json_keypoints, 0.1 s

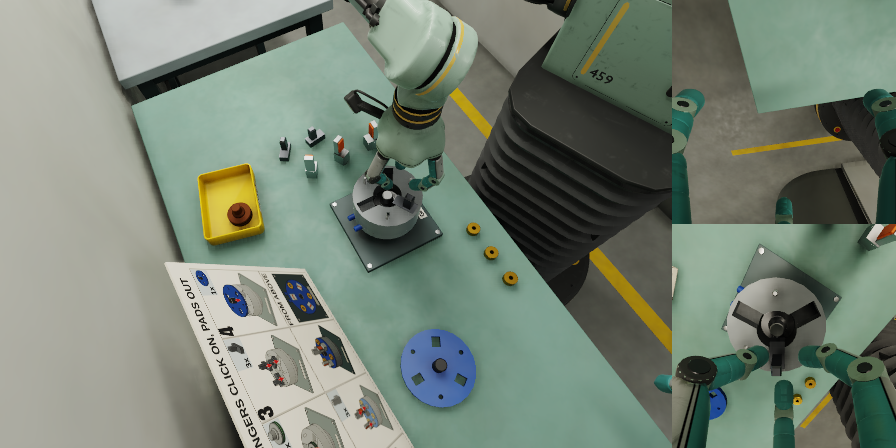R 439 -175 161, 1 -3 -100, -94 34 -2, 31, tips 0 -24 146, 20 11 146, -20 11 146. L 487 305 217, 0 0 -100, 0 -100 0, 142, tips 0 82 147, 71 -41 147, -71 -41 147. Base. Camera 731 3 689, -28 -34 -90, -68 73 -6
{"right": {"points": [437.8, -171.2, 281.0, 462.5, -183.6, 161.4, 414.7, -166.3, 160.6], "thumb": [0.0, -24.0, 146.3], "index": [20.3, 11.5, 146.0], "middle": [-19.9, 11.4, 146.2]}, "left": {"points": [486.7, 305.1, 337.0, 486.6, 224.0, 217.1, 486.4, 386.1, 217.0], "thumb": [0.0, 82.0, 146.6], "index": [71.1, -41.0, 146.5], "middle": [-71.1, -41.0, 146.5]}, "base": [0.0, 0.0, 0.000]}

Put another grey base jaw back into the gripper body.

{"right": {"points": [429.1, -242.7, 274.9, 455.2, -253.2, 155.2, 403.7, -237.0, 154.7], "thumb": [0.0, -24.4, 146.3], "index": [21.7, 12.7, 146.8], "middle": [-21.5, 12.4, 146.0]}, "left": {"points": [486.8, 303.9, 337.3, 486.6, 223.0, 217.2, 486.5, 385.1, 217.3]}, "base": [0.1, 0.0, 0.000]}
